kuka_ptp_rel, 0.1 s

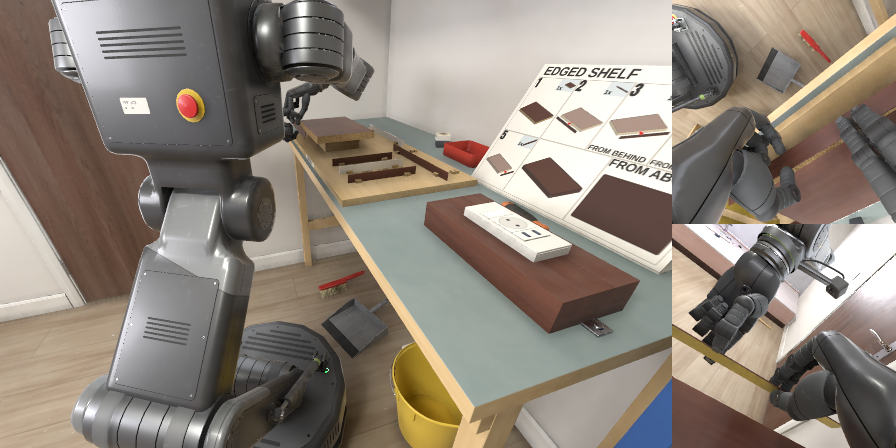R joints 79 4 -60 33 -67 96 90, 537 13 953, -15 26 -95, -47 83 30, 0, tips 15 36 125, 24 51 126, 6 51 126, -10 43 56, -22 42 51. L joints 75 33 -82 113 66 -60 -162, 460 -37 938, 44 -85 -30, 15 -26 95, 8, tips 18 -30 107, 19 -62 108, 7 -44 65, -10 -42 58, -22 -41 52. Torso joints 287. Base. Camera -513 -380 1147, 85 20 -49, 22 -98 -3

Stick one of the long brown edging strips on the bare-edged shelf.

R: GRIP(4.9)
R: SET_index({index_x -0.1, index_y -1.0, index_z -1.1})
R: SET_middle({middle_x 0.0, middle_y 1.1, middle_z 0.1})
L: GRIP(0.0)
